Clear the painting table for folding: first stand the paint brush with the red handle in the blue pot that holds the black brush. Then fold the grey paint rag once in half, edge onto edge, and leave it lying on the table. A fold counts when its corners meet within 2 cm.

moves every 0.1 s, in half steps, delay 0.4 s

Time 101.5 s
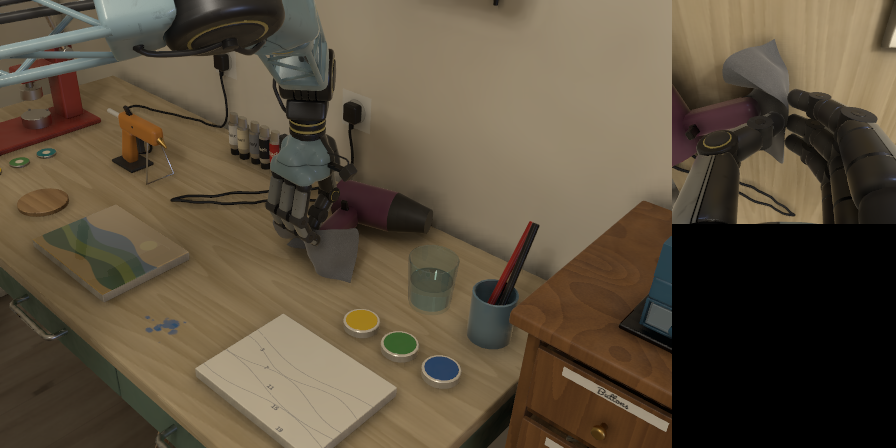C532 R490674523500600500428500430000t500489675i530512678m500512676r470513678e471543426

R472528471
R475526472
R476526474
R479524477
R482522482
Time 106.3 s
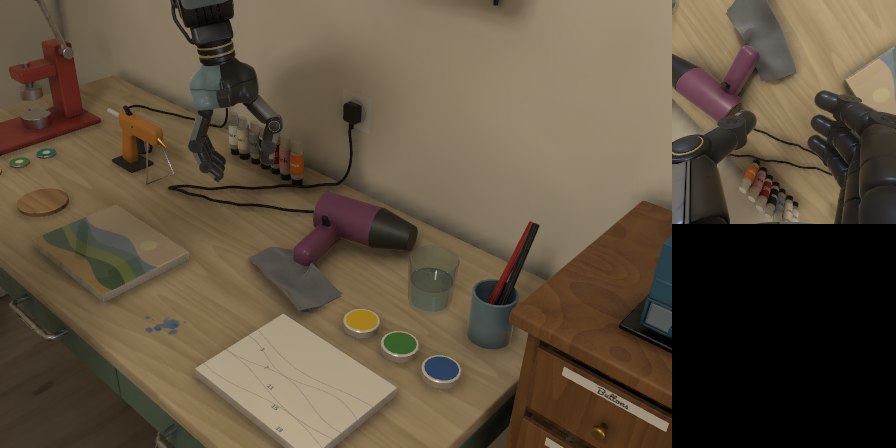C532 R459650541518598491402517497064t500455676i530543678m500543678r470543678e452513450

R451538558500542487500
R471522535500526491500
hold
R499502503
hold
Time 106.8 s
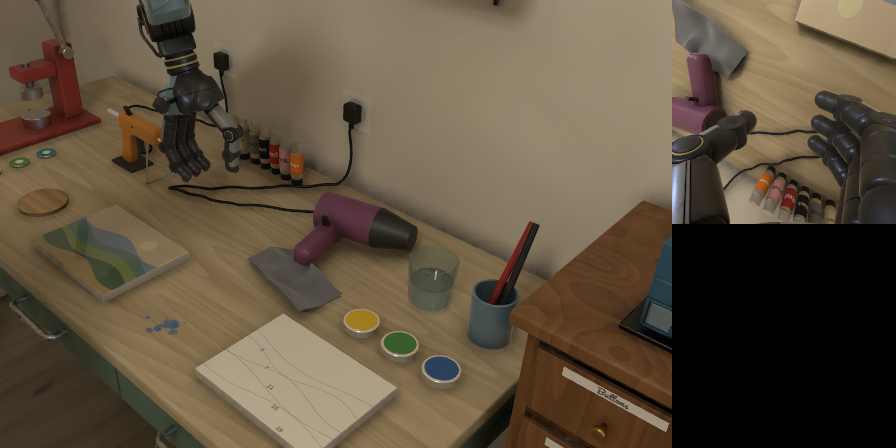C532 R443664560524595478416532545064t500455676i530543678m500543678r470543678e436526480

Rm500499500
R507500487501492502500t500504500i500496500m500496500r500496500
R520500468503478505500t500507500i500493500m500492500r500493500
R537498444502462508500t500510500i500490500m500490500r500490500
R547498425504448512500t500512500i500489500m500489500r500489500e564460414
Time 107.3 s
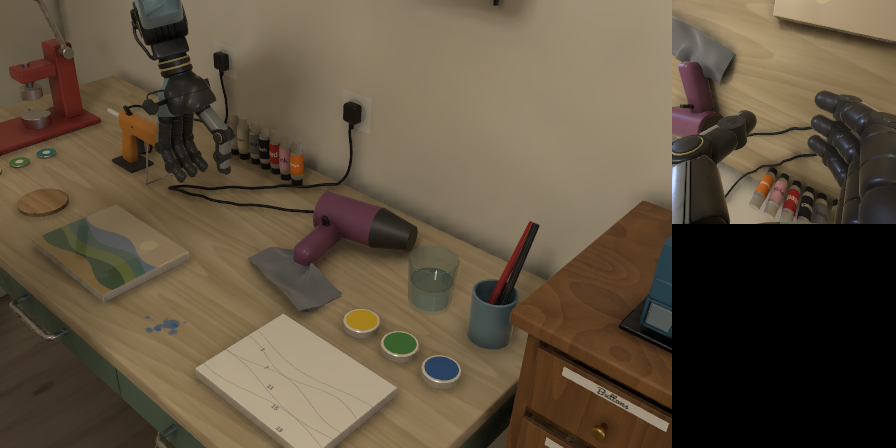C532 R441666563525594476421534551064t500455676i530543678m500543678r470543678e431531487

R554500415504438513500t500501500i500499500m500499500r500499500e571460397
R558498410504436513500t500508498i500496499m500495499r500496499e569464392
R557502409502438513500t500502500i500498500m500497500r500498500e565472389
R560512405502438513500t500504500i500495500m500495500r500495500
R564524401503438514500t500503501i500496500r500496500
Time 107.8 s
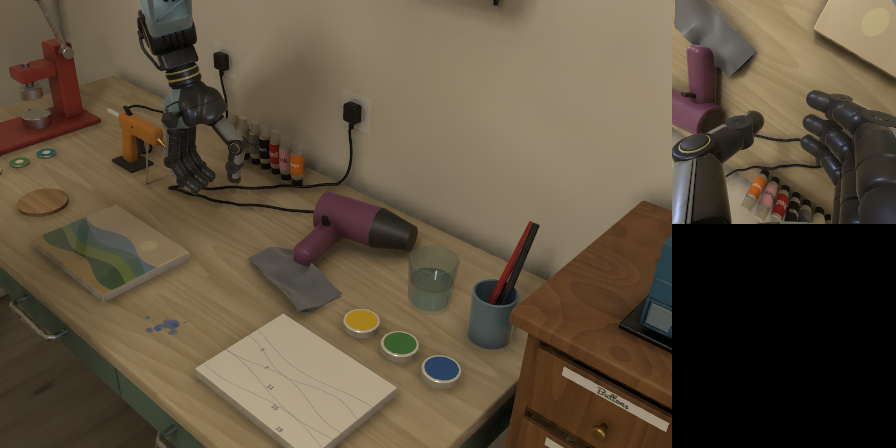C532 R447666553525595484409529530045t500464676i530533678m500533678r470533678e440525476

R568530399503440514500t500507498m500496499
R565538402504446512500t500516495i500493498m500491497r500493498
R558544410503454510500t500501500i500499500m500499500r500499500
R545546428501470506500t500496502m500502501
R529538456
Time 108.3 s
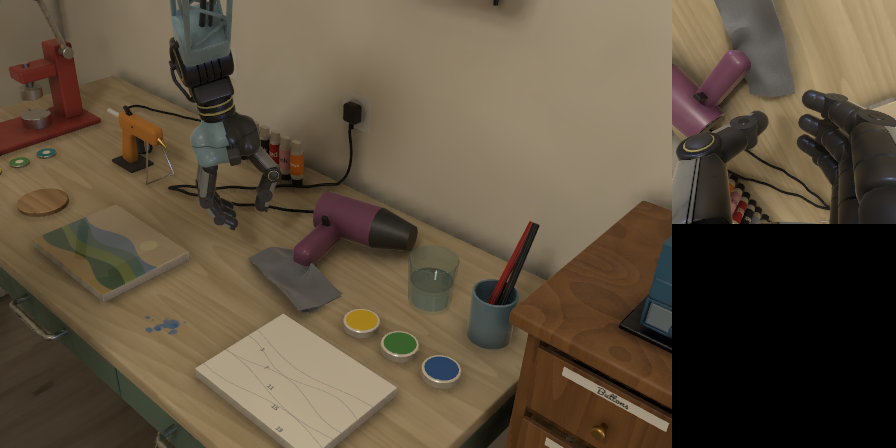C532 R462668530519598500405518475035t500469676i530528678m500528678r470528678e457519447

R514526479501498502500
Rm500501500
R501502497
hold
hold
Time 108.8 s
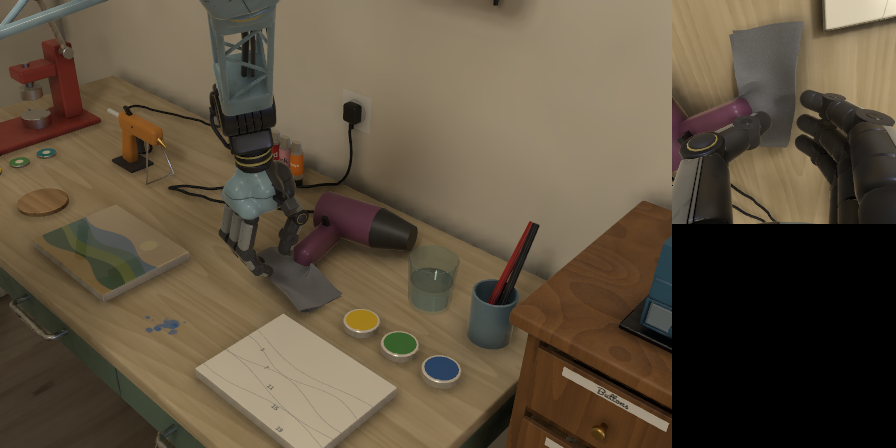C532 R475679509510599507417512445029t500473676i530526678m500525678r470526678e467525425

R502514499
R502536499
R501548502
R498542501e507534510
R500528500
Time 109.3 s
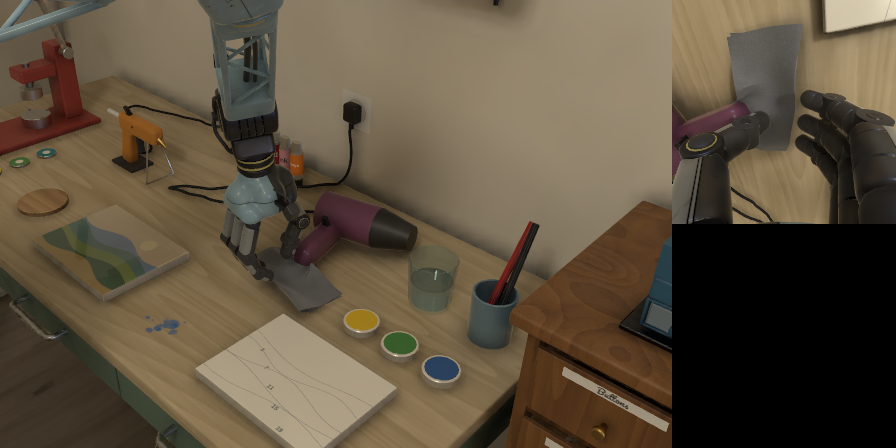C532 R476680509510599507417512445031t500472676i530526678m500526678r470526678e467526424

R500518500
R501510502
hold
Rm500501501r500501501
Ri500501501
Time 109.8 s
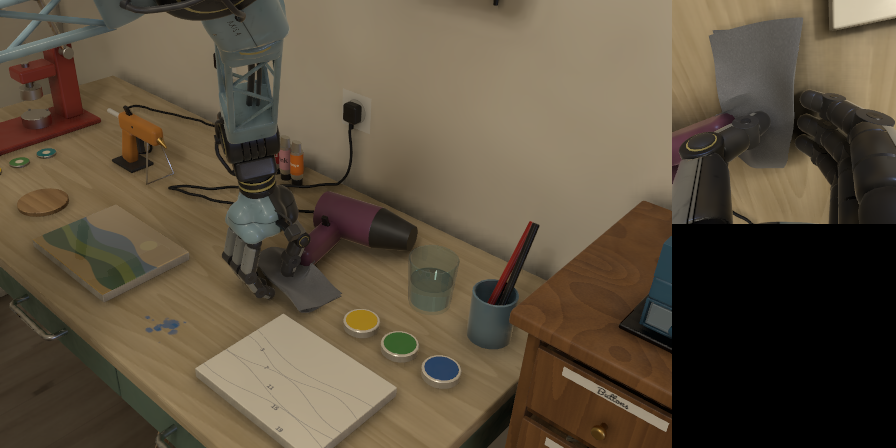C532 R476690509510599507417512445031t500472676i530526678m500526678r470526678e469534427

hold
Rm500502501r500502501
R504508503t500504500i500498501m500498501r500498501
R507508505t500507500i500494501m500494501r500494501
R510508506t500510500i500490500m500490500r500490500
R510508506t500505500i500495500m500495500r500495500
R509506504t500505500i500495500m500495500r500495500
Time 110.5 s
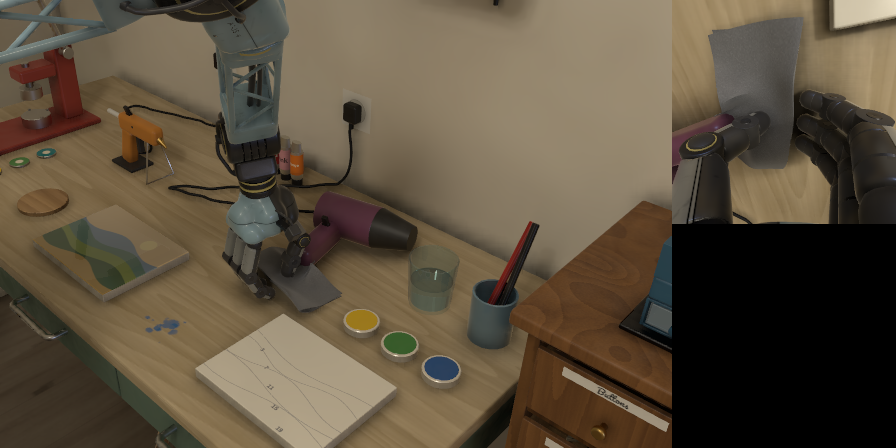C532 R476690509509599506417511445030t500472676i530526678m500526678r470526678e469534427

R506504504t500501499i500500501m500500501r500500501
R506504504t500510497i500495499m500495499r500495499
Rt500517493i500491497m500491497r500491497
R504504503t500518492i500490496m500490496r500490496
Rt500510496i500494498m500493498r500494498
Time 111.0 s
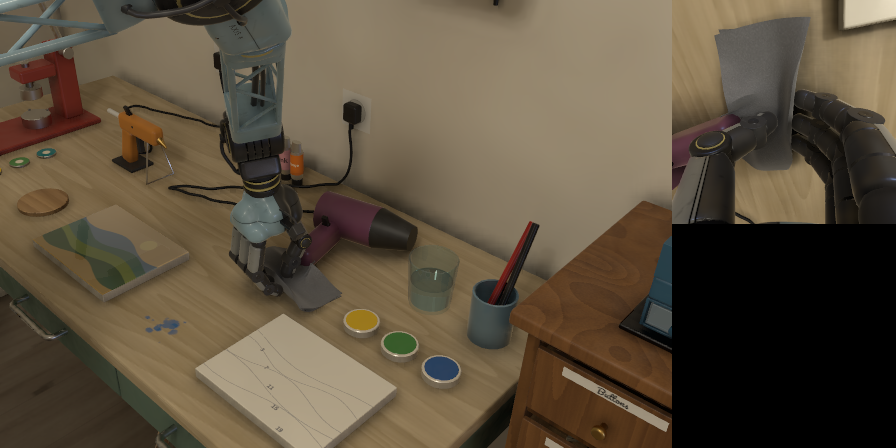C532 R477690510509599506417511445014t500480676i530518678m500518678r470518678e469535427

Rt500505498i500499500m500495499r500498500
Rt500502500m500496500r500500501
Rt500501501i500502502r500501501
Rt500499501i500503502m500497500r500501501
hold
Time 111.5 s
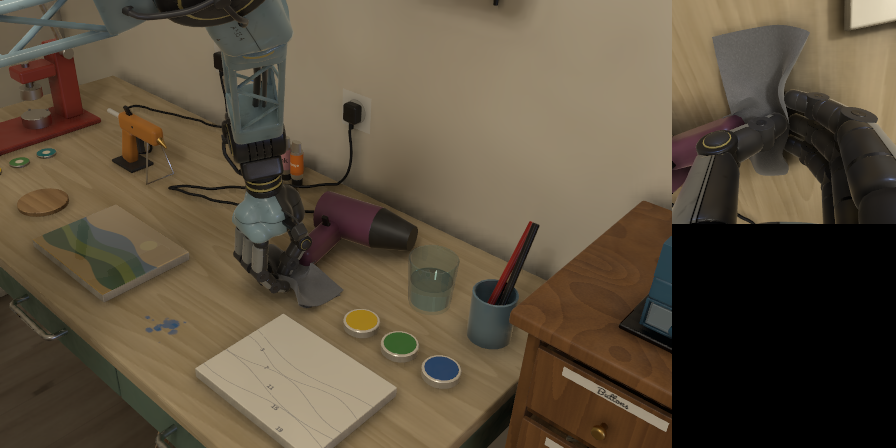C532 R478690510510599507417512445000t500491672i530508675m500514677r470510675e469535427

Rt500499501m500498500
Rt500498501r500501501
Rt500498501m500499500
Rt500498501i500501501
Rt500505498m500491496r500501501
Rm500487494
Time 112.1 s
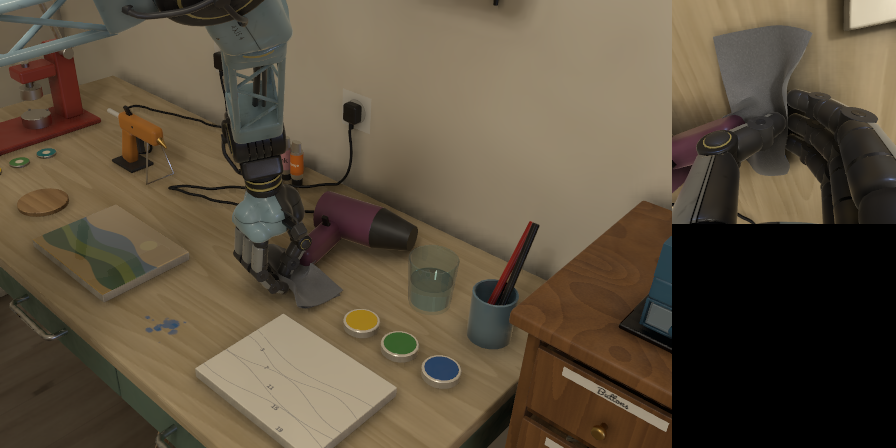C532 R478690510510599507417512445000t500489674i530511677m500513678r470511677e469535427

Rr500502501
Ri500501501
Ri500502501r500503502
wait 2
Ri500501500r500501500
R500504500
Rr500501499
hold
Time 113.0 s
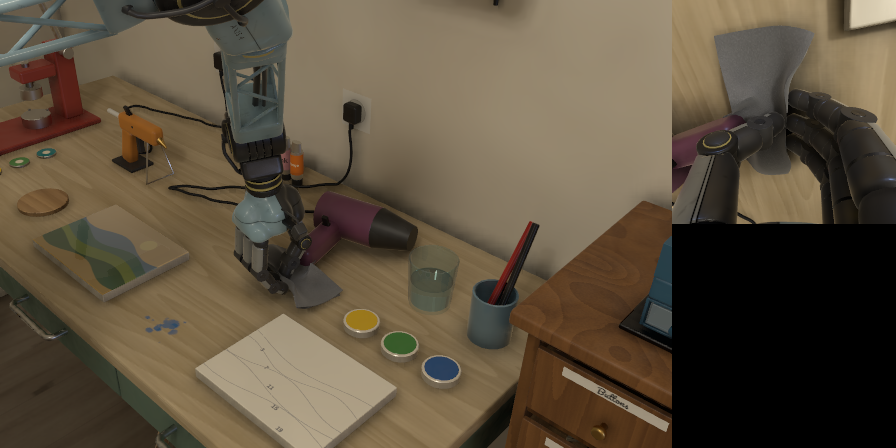C532 R478690511510599507417512445000t500489674i530513678m500511677r470512678e469535427

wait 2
R504500504r500500501
R507498510i500501502
R513496516t500507498
R515496521t500511496i500500501r500499500
R519498524t500515494
R517500525t500518493i500499499
R519500524t500519492
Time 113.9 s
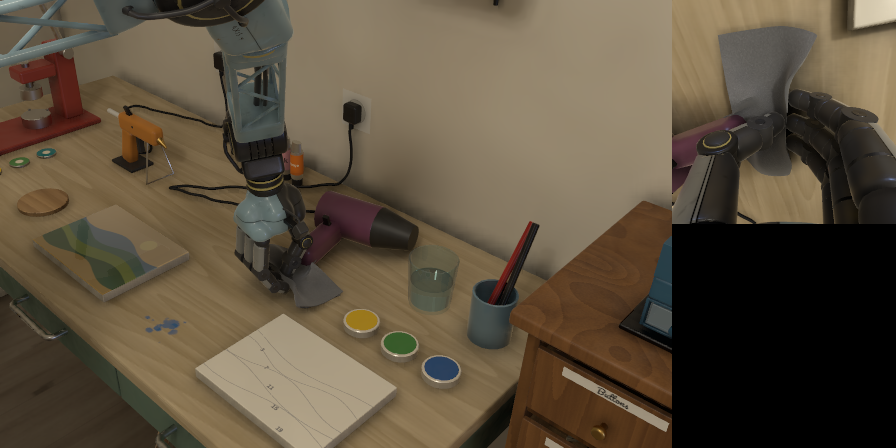C532 R479690511510599507417512445000t500489674i530513678m500511677r470513678e469535428

R519500524t500518491
R517500521t500517490
R512500514t500516489
R506500508t500515489
Rt500512490
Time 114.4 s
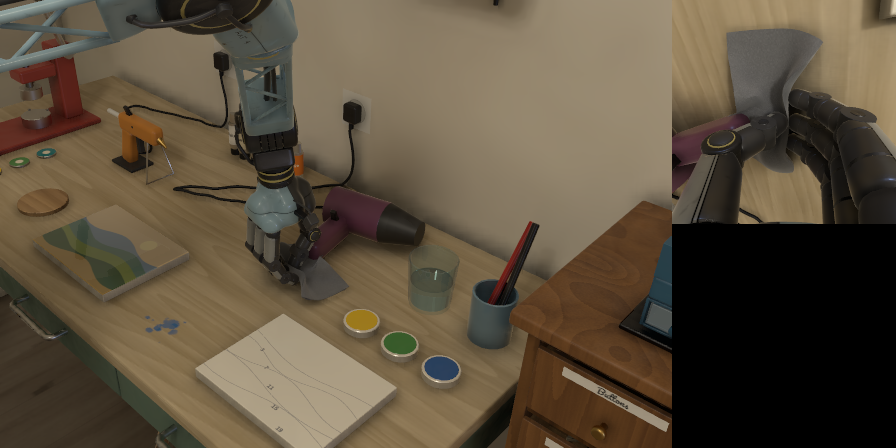C532 R483689517510599507417512445000t500493675i530513679m500515678r470513678e469538430

R501500502t500511491
Rt500509493
Rt500508495
Rt500507497
Rt500506499
